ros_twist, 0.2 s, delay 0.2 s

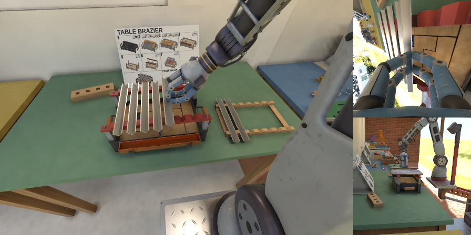R 692 148 172, 1 71 -71, 0 -71 -71, 0, tips 18 -6 146, 18 6 146, -18 6 146, -18 -6 146. Base. Camera 308 179 503, 65 -9 -76, -14 -99 0

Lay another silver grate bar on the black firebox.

twist: {linear: {x: -0.006, y: -0.004, z: -0.018}, angular: {x: 0.00, y: 0.00, z: 0.00}}
gripper: {position: 0.001}
thumb: {thumb_x: 0.000, thumb_y: 0.000, thumb_z: 0.000}
index: {index_x: 0.000, index_y: 0.000, index_z: 0.000}
middle: {middle_x: 0.000, middle_y: 0.000, middle_z: 0.000}
ring: {ring_x: 0.000, ring_y: 0.000, ring_z: 0.000}
cmd_vel: {linear: {x: 0.000, y: 0.000}, angular: {z: 0.00}}
